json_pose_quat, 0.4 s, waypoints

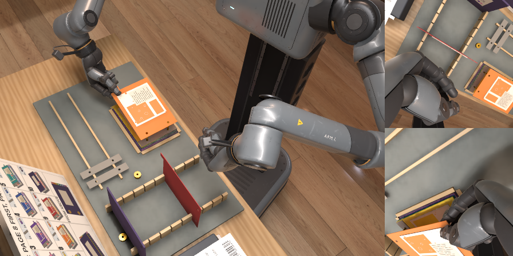R 393 -257 93, -6 97 -22, 1 -22 -97, 0, tips 16 41 123, 24 53 124, 6 52 123, -14 43 56. L 432 85 257, -50 -79 -36, -34 -20 92, 5, tips 17 -36 124, 24 -58 124, 6 -58 124, -14 -58 121. Camera 903 357 1091, -47 -31 -83, -63 77 6
{"right": {"position": [0.393, -0.257, 0.093], "rotation": [0.622, -0.782, -0.021, 0.020], "gripper": 0.000, "thumb": [0.016, 0.041, 0.123], "index": [0.024, 0.053, 0.124], "middle": [0.006, 0.052, 0.123], "ring": [-0.014, 0.043, 0.056]}, "left": {"position": [0.432, 0.085, 0.257], "rotation": [0.556, 0.769, -0.297, -0.107], "gripper": 0.005, "thumb": [0.017, -0.036, 0.124], "index": [0.024, -0.058, 0.124], "middle": [0.006, -0.058, 0.124], "ring": [-0.014, -0.058, 0.121]}}

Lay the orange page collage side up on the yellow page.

{"right": {"position": [0.393, -0.257, 0.089], "rotation": [0.623, -0.781, -0.013, 0.029], "thumb": [0.022, 0.072, 0.107], "index": [0.023, 0.036, 0.116], "middle": [0.006, 0.039, 0.116], "ring": [-0.013, 0.042, 0.056]}, "left": {"thumb": [0.017, -0.036, 0.123], "index": [0.024, -0.057, 0.124], "middle": [0.006, -0.058, 0.125]}}
